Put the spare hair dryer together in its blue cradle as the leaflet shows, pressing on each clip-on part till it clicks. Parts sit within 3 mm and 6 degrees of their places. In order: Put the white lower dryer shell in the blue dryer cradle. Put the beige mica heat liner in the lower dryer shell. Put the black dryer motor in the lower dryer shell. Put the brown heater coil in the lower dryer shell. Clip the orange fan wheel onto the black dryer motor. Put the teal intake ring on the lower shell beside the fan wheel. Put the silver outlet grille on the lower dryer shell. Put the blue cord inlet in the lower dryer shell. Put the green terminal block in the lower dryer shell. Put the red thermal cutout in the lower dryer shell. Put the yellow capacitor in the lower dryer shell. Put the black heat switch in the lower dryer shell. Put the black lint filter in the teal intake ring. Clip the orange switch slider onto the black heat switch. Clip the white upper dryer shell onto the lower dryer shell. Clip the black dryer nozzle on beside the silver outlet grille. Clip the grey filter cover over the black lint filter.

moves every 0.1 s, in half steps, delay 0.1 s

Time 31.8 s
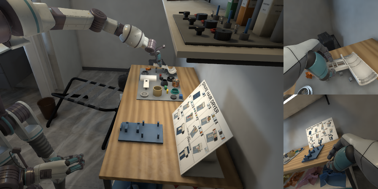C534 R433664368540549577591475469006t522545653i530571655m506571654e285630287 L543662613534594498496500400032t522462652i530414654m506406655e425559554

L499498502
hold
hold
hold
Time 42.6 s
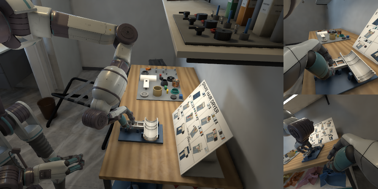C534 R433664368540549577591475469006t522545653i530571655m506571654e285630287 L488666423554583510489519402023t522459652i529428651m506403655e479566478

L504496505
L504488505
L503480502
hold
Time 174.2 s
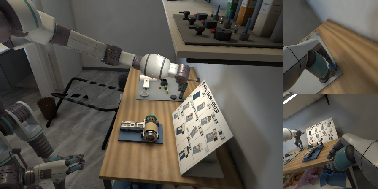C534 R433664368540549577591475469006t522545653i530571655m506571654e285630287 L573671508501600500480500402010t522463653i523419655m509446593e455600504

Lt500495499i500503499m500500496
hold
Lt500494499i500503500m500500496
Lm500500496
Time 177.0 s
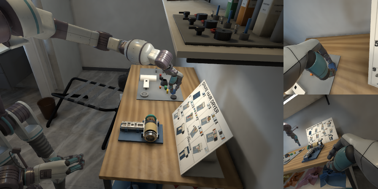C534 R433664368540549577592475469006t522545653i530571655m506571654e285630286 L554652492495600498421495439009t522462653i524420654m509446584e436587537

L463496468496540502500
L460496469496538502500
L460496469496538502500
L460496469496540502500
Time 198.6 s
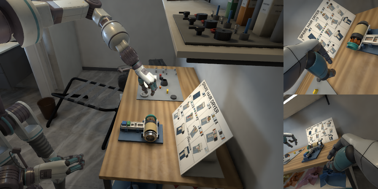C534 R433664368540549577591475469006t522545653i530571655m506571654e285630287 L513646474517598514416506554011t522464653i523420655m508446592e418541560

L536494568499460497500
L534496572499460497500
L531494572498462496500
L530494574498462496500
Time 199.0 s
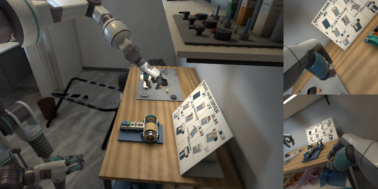C534 R433664368540549577591475469006t522545653i530571655m506571654e285630287 L521644491512598517403508524011t522464654i523419655m508446593e417536560

L529494573498462496500
L528496575499462497500
L525496575499462497500
L525498575498462496500
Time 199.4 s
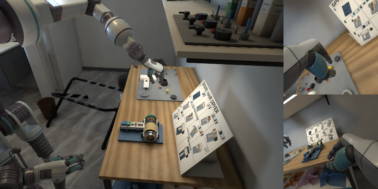C534 R433664368540549577591475469006t522545653i530571655m506571654e285630287 L527643507509598518401510496011t522464654i523419655m508446593e417535560

L520498575498462496500
L519498574499462497500
L515498572499462497500
L513500571498462496500
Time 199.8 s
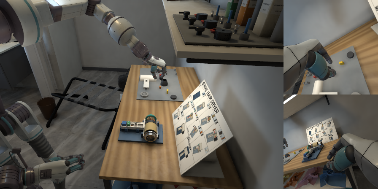C534 R433664368540549577591475469006t522545653i530571655m506571654e285630287 L531643521507598518405512472011t522464654i523419655m508446593e417536560

L511502567497462498500
L509502566497462498500
L508500565497462498500
L507500562498462496500
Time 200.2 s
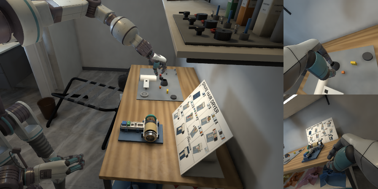C534 R433664368540549577591475469006t522545653i530571655m506571654e285630287 L534643535504599516416512446011t522464654i523419655m508446593e417538560

L505502559498462496500
L502504555497462498500
L502502555497462498500
L501502552497462498500
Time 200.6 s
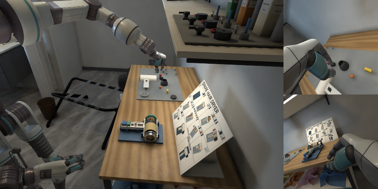C534 R433664368540549577591475469006t522545653i530571655m506571654e285630287 L534643548502599514435512425011t522464654i523419655m508446593e418543559

L500504551497462498500
L501504549497462498500
L499506548497462498500
L497504547497462498500
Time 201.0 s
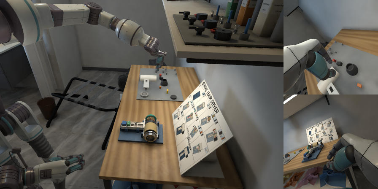C534 R433664368540549577591475469006t522545653i530571655m506571654e285630287 L535644559500599510459509409011t522464654i523419655m508446593e419550558

L497504547497462498500
L496506546496462500500
L496508546496462500500
L497508545497462498500
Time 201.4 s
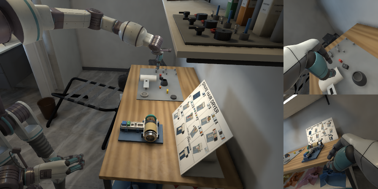C534 R433664368540549577591475469006t522545653i530571655m506571654e285630287 L534645569499600506486506401011t522464654i523419655m508446593e421559556

L495510544497462498500
L495512544497464498500
L495512539497466498500
L494516534497472498500
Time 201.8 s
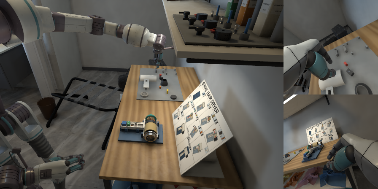C534 R433664368540549577591475469006t522545653i530571655m506571654e285630287 L533647578500600502514502401011t522464654i523419655m508446593e424567553

L495518525498478499500
L497520517500484500500
L498514508500492500500
hold
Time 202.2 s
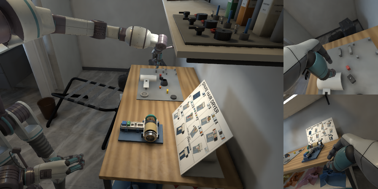C534 R433664368540549577591475469006t522545653i530571655m506571654e285630287 L532651584500600499531499405011t522464654i523419655m508446593e427573549

hold
L500500500
L502504501
L513514505500498500500
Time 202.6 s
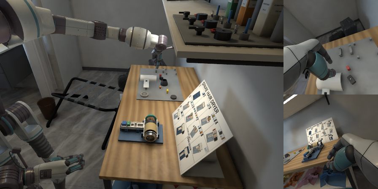C534 R433664368540549577591475469006t522545653i530571655m506571654e285630287 L532651584500600500531499405011t522464654i523419655m508446593e427574548

L526528511500496500500
L540546515500494500500
L548558517501494498500
L540562510
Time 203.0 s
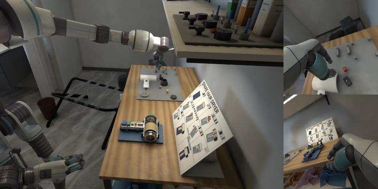C534 R433664368540549577591475469006t522545653i530571655m506571654e285630287 L537656587500600499534499406011t522464654i523419655m508446593e434580542

L525556505503498499500
L510544503
L502536501
L499526502
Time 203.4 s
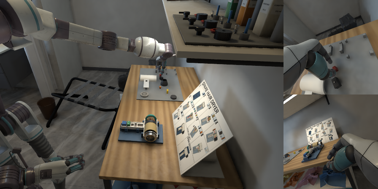C534 R433664368540549577591475469006t522545653i530571655m506571654e285630287 L543668588500600499536499407011t522464654i523419655m508446593e445585529

L500522500
hold
hold
hold
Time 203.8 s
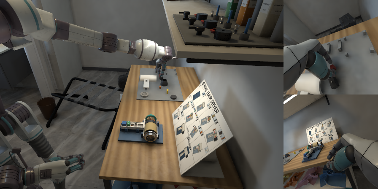C534 R433664368540549577591475469006t522545653i530571655m506571654e285630287 L542672588500600500536499407011t522464654i523419655m508446593e446587526

L500500500
Lt499495500i500505500
Lt500493500i501507500
Li501507500
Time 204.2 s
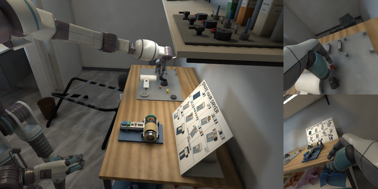C534 R433664368540549577591475469006t522545653i530571655m506571654e285630287 L543672589500600500536500407008t521462654i523421655m508446593e446587526

Lt500494500i501507500
Lt500497499i500504499
Lt500495498i500505498m500500496
hold
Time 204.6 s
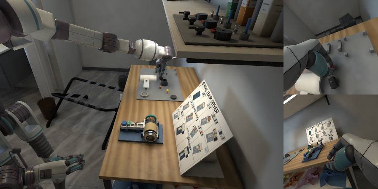C534 R433664368540549577591475469006t522545653i530571655m506571654e285630287 L543672588501600500536500407002t521459654i524426656m508446593e446587526

Lt501491498i501508498m500500496
L500496500m500500496
L500488500m500500496
L500480500
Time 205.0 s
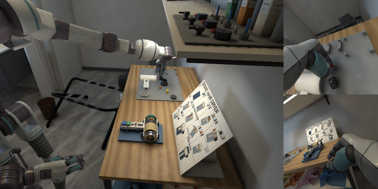C534 R433664368540549577591475469006t522545653i530571655m506571654e285630287 L543672588501600500536500407002t521458654i524426656m509445587e446587527

L500474500m500500497
L500470500
L500468500
L500474500
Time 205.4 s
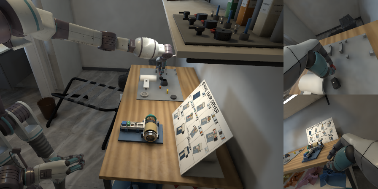C534 R433664368540549577591475469006t522545653i530571655m506571654e285630287 L543666588501600500536500407002t521458654i524426656m509445584e444585531

hold
L500498500
hold
hold
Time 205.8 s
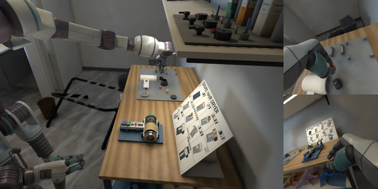C534 R433664368540549577591475469006t522545653i530571655m506571654e285630287 L543664588501600500536500407002t521458654i524426656m509445583e443584531

L498486492500506500500
L497472482499512502500
L496464472499522502500e461476546
L494468459496530502500
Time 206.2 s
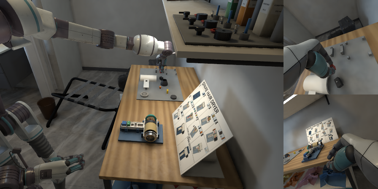C534 R433664368540549577591475469006t522545653i530571655m506571654e285630286 L542661587500600500532500405002t521458654i524426656m509445583e440583535

L492476451495536504500
L491482448495538504500
L492484446495538504500
L491486445495538504500
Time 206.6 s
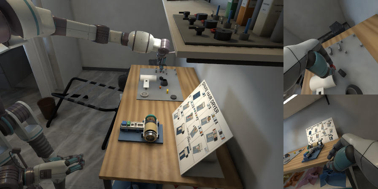C534 R433664368540549577592475469006t522545653i530571655m506571654e285630286 L540655576497600499505499400002t521458654i524426656m509445583e429576547

L491488445493540503500
L491488448493540503500
L490488450495538504500
L491492448495538504500
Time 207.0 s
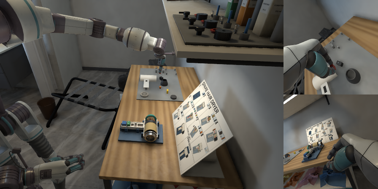C534 R433664368540549577591475469006t522545653i530571655m506571654e285630286 L539653566494600498480497402002t521458654i524426656m509445583e424569552

L491494448495540504500
L491494448493540503500
L490492447495538501500
L490492447496538502500
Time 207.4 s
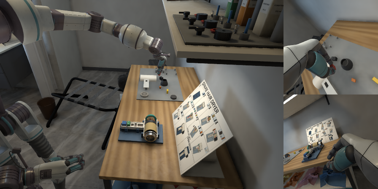C534 R433664368540549577591475469006t522545653i530571655m506571654e285630287 L536652555491600498454494412002t521458654i524426656m509445583e420561556

L488494446495538504500
L491496445495538504500
L488496446496540502500
L487498443495540501500
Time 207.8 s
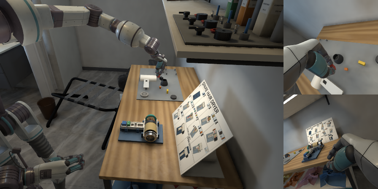C534 R433664368540549577591475469006t522545653i530571655m506571654e285630287 L534650544488599499431491428002t521458654i524426656m509445583e418552558

L487496443495538501500
L486496442496538502500
L485496440496538502500
L483498439496538502500
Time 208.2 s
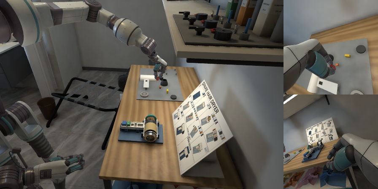C534 R433664368540549577591475469006t522545653i530571655m506571654e285630287 L531650532486599500414488450002t521458654i524426656m509445583e418544559

L481500438495538501500
L481500435495538501500
L479498434495540501500
L477498433496540500500
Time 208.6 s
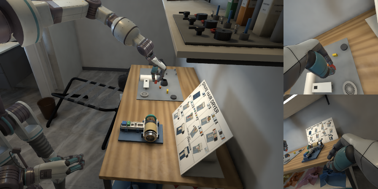C534 R433664368540549577591475469006t522545653i530571655m506571654e285630287 L527650518485599502404486476002t521458654i524426656m509445583e417540560

L476498432496538500500
L475500429496538500500
L475500429496538500500
L472500430496538500500
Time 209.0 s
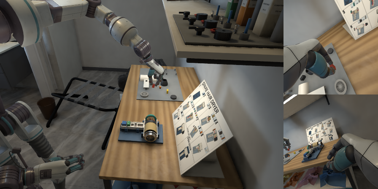C534 R433664368540549577591475469006t522545653i530571655m506571654e285630287 L521649502487599504401486508002t521458654i524426656m509445583e417539560

L470500429496538500500
L472500430496538500500
L471500431494538499500
L471498431494538499500
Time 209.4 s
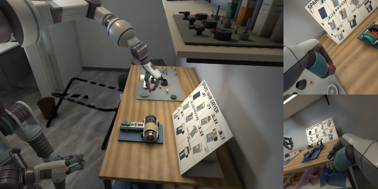C534 R433664368540549577591475469006t522545653i530571655m506571654e285630287 L516649489489599506406487532002t521458654i524426656m509445583e417541560

L471498431494538499500
L471498431494538499500
L470496433494538499500
L470496433496538500500
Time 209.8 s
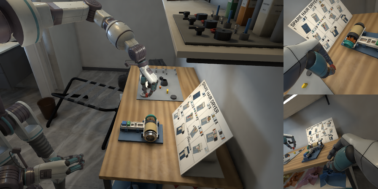C534 R433664368540549577591475469006t522545653i530571655m506571654e285630287 L510649474492600505419490558002t521458654i524426656m509445583e418546559

L471496431495538501500
L470498433493538500500
L472496434494538499500
L472498434494538499500e512552484
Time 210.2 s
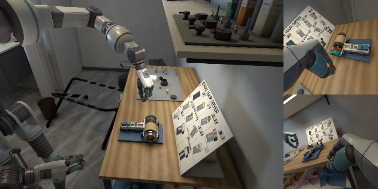C534 R433664368540549577591475469006t522545653i530571655m506571654e285630287 L503648460494600503438494578002t521458654i524426656m509445583e418556558

L471498431494538499500
L470500433494538499500
L470502433494538499500
L470502433494536499500
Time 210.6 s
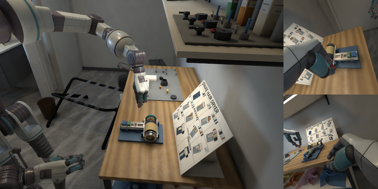C534 R433664368540549577591475469006t522545653i530571655m506571654e285630287 L497648445496600501463498593002t521458654i524426656m509445583e421568554

L471506431496536500500
L474512435496534500500
L477524449496528500500
L486534466497518501500
